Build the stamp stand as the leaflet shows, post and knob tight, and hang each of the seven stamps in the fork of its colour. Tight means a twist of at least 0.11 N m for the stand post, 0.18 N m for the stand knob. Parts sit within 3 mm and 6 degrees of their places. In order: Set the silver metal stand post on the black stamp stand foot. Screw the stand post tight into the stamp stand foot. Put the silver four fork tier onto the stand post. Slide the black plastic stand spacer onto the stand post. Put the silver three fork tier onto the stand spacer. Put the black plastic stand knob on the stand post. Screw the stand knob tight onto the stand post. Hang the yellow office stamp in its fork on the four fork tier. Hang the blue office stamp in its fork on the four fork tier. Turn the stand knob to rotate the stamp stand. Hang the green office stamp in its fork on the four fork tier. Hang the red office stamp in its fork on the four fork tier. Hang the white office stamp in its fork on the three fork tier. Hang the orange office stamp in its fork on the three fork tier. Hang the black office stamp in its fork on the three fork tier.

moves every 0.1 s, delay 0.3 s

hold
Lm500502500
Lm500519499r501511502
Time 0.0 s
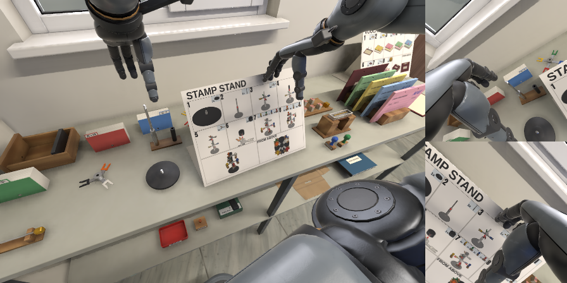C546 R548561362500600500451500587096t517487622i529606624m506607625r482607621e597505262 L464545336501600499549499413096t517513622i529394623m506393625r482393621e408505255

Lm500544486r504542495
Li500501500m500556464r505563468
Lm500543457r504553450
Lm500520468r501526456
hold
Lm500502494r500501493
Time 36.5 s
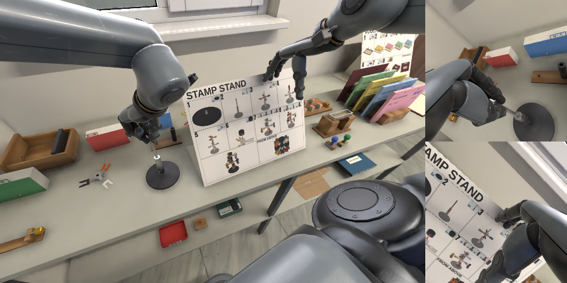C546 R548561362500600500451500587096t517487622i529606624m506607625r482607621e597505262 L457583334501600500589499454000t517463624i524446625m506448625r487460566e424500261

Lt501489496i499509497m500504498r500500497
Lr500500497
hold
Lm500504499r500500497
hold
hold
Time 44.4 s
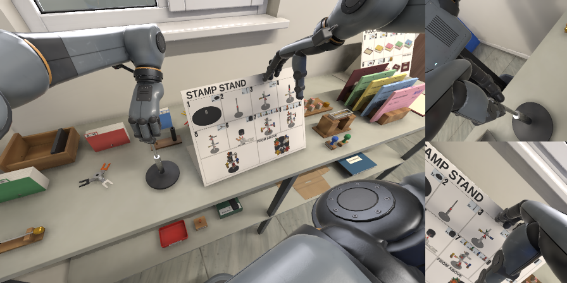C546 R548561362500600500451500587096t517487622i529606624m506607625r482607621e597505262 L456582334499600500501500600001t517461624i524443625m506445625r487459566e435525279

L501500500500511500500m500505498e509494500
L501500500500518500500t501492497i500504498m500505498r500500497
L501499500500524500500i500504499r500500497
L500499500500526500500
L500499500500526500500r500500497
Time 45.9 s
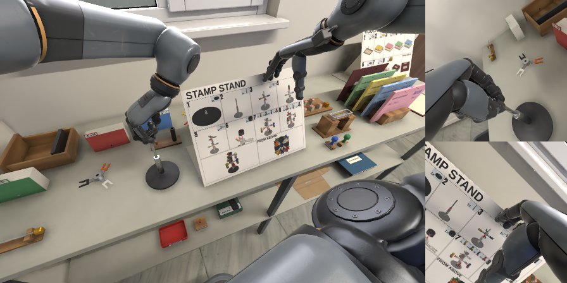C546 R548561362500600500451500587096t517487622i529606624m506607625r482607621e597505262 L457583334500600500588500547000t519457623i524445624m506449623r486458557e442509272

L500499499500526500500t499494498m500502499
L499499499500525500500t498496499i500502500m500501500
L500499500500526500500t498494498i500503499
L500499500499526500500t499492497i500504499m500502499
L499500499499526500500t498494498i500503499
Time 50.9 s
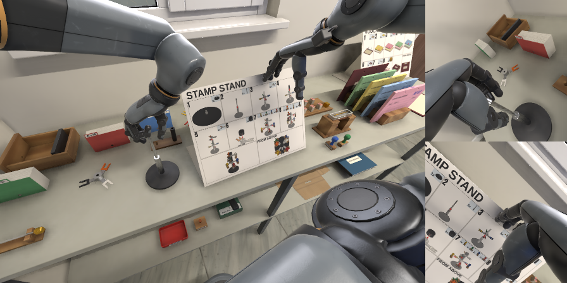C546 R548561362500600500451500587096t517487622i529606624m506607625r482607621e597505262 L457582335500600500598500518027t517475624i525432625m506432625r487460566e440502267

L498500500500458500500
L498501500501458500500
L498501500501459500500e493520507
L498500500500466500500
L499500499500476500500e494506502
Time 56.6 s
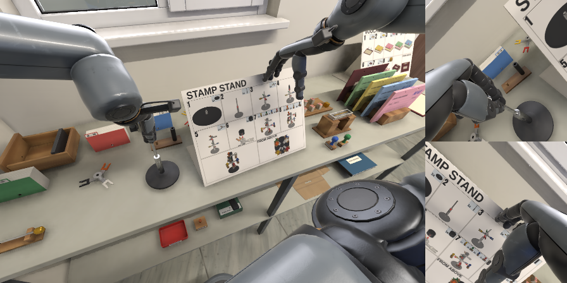C546 R548561362500600500451500587096t517487622i529606624m506607625r482607621e597505262 L458582333499600498522499402000t518456622i524450624m506453623r486457556e409498248

L499500500499523499500
L499500501500518499500
L500499501500511500500
L501499501500505500500
hold
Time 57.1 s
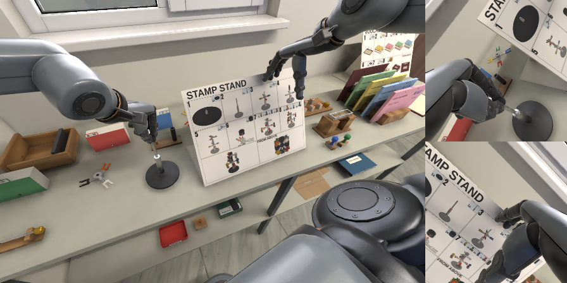C546 R548561362500600500451500587096t517487622i529606624m506607625r482607621e597505262 L458583332499600498475498403000t518456622i524450624m506454623r486457556e396509245

hold
L500500500
Lt500494498i500504499m500500499r500500501
Lt500504500i501495500m500491501r500501504
Lt499514501i501486501m500482502r500501505
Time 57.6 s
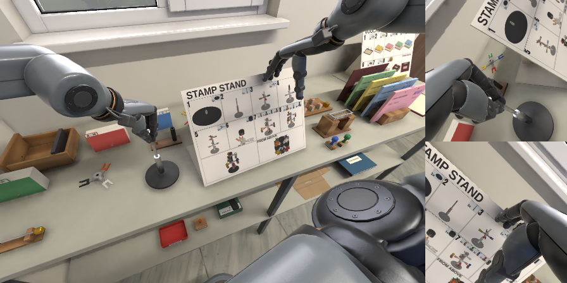C546 R548561362500600500451500587096t517487622i529606624m506607625r482607621e597505262 L457582332499600499464499407000t517456622i524450624m506454623r486457556e393512245

Lt499518502i501487500m500484502r500503507
Lt499515501i502484500m500481502r500502507
Li501486499m500484501r500501505
Li501487500m500486501
Li501490500
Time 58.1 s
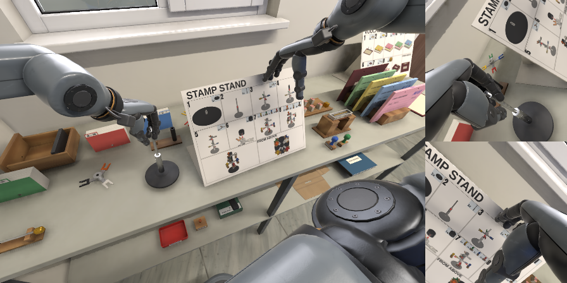C546 R548561362500600500451500587096t517487622i529606624m506607625r482607621e597505262 L457582333499600499464499407013t517470624i525440624m506440624r487460563e393512245

L501501499499495500500i500500501m500501500
L501500499500486500500i500505501m500506500e514481501
L502500499500474500500
L502500500500463500500m500504500
L502499501500457501500i500502500
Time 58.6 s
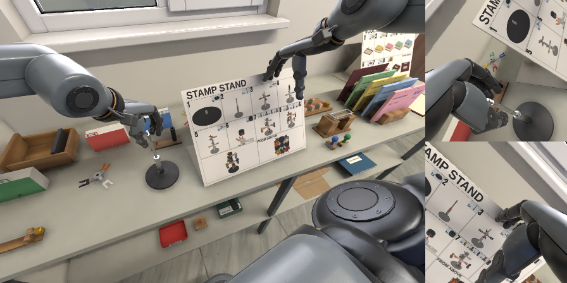C546 R548561362500600500451500587096t517487622i529606624m506607625r482607621e597505262 L458583332499600499470498405031t516475623i526427624m506427625r487460566e394512245

L502499502500456501500
L501500502501455501500e547482518
L500500501501455501500
L501500501500455502500
L501500501500455501500
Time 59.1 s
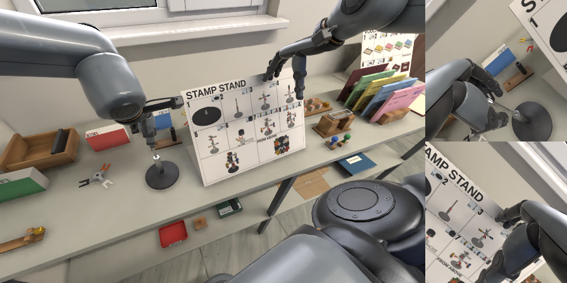C546 R548561362500600500451500587096t517487622i529606624m506607625r482607621e597505262 L458582333500600498541498409026t516475623i525432625m506432625r487460566e411497250

L501500502500455501500
L500501502500455501500e531514522
L500501501500456501500
L500500501500456500500
L499500501500456500500
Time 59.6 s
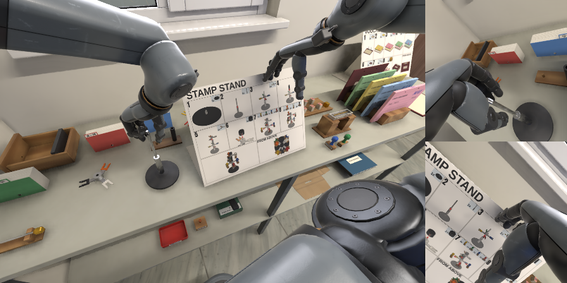C546 R548561362500600500451500587096t517487622i529606624m506607625r482607621e597505262 L458582334500600499596500472026t516475623i525432625m506432625r487460566e432497261

L498501502501456501500
L498501501501456501500
L498500500500456500500
L498500500500457500500
L498501500501457500500e494524510
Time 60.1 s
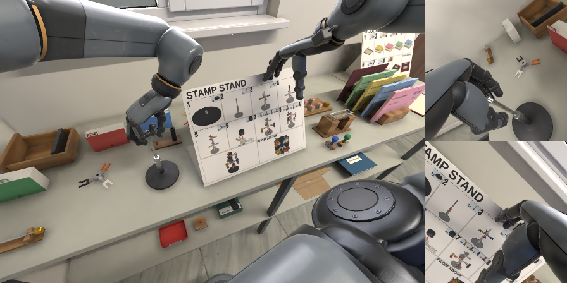C546 R548561362500600500451500587096t517487622i529606624m506607625r482607621e597505262 L457582335499600500584501554026t516475623i525432625m506432625r487460566e442509272

L498501500501461500500e494515505
L498500500500470500500
L499500499500481501500
L499502499500492501500
L500502498
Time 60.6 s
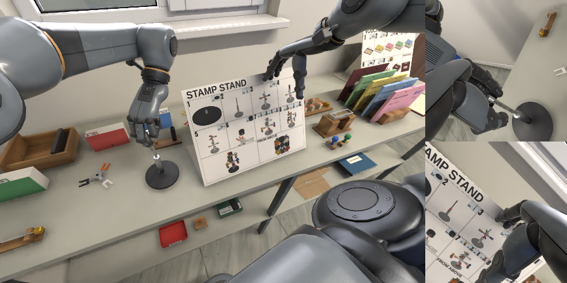C546 R548561362500600500451500587096t517487622i529606624m506607625r482607621e597505262 L456582334498600500522500598026t516475623i525432625m506432625r487460566e441522278

hold
L500500500
hold
hold
L500500500500500501500t500496500i499506500m500505500
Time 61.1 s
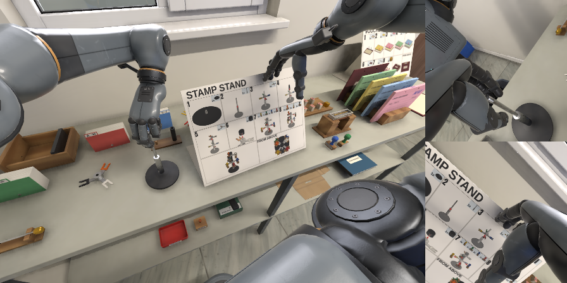C546 R548561362500600500451500587096t517487622i529606624m506607625r482607621e597505262 L456583334498600500510501600026t516475623i525432625m506432625r487460566e439523278

hold
Lt500496500i499506500m500505500
Lt500496500i499507500m500505500
Lt500496500i499506500m500505500
Lt500496500i499507499m500505500
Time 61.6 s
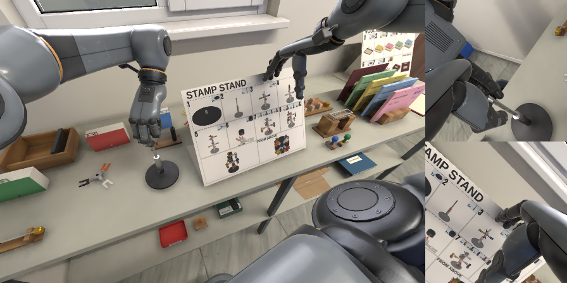C546 R548561362500600500451500587096t517487622i529606624m506607625r482607621e597505262 L456583334497600499510501600018t516472623i525437625m506436625r487460566e439524279

Lt500496500i499507499m500505500
Lt500496500i500502499m500505500
Lt500496500m500505500
Lt500496500m500505499
Lt500496500
